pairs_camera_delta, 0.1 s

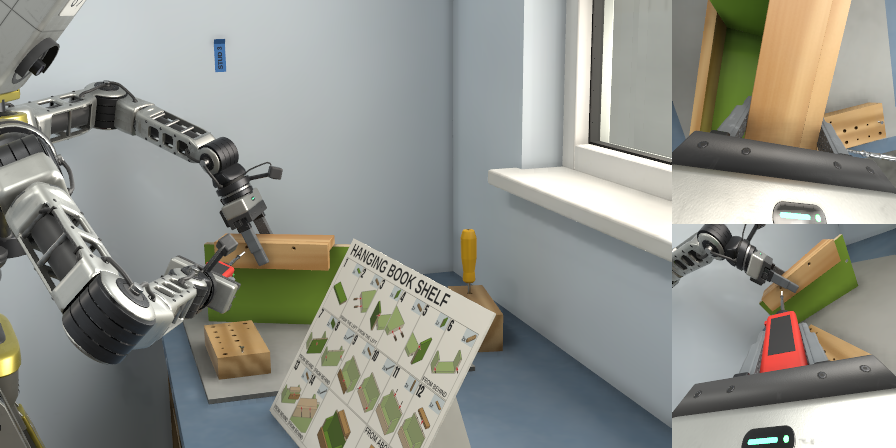R -203 89 1599, 11 -6 99, 91 42 -7, 42. L -133 56 1841, 44 89 13, -18 23 -96, 76. Base. Camera 613, -3 -98 -22

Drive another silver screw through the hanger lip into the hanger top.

R: position x=+1 y=-4 z=+14 rotation rx=+0.2 ry=+0.0 rz=+0.2 grip=-10 | L: position x=+0 y=+0 z=+0 grip=-40 | base forward=+0 left=+0 turn_left=+0.0
